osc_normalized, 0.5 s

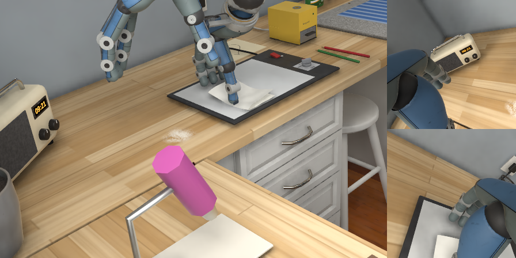R 725 -269 796, 2 -2 -100, 50 -86 3, 117, tips 25 -8 196, 37 135 200, 7 136 199, -22 135 194. L 793 81 1012, 0 0 -100, -100 0 0, 154, tips 27 17 196, 37 -167 198, 7 -168 200, -22 -169 194. Camera 619 1021 1368, 13 -87 -47, -99 -8 -11

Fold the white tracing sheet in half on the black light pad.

[-0.025, 0.034, -0.006, 0.000, 0.000, -0.001, -0.30, 0.004, 0.097, 0.016, 0.000, -0.025, 0.000, -0.001, -0.004, -0.002, 0.000, -0.029, 0.000, 0.002, -0.004, 0.001, 0.000, 0.000, -0.001, -1.00, 0.000, 0.000, 0.000, 0.000, 0.000, 0.000, 0.000, 0.000, 0.000, 0.000, 0.000, 0.000]
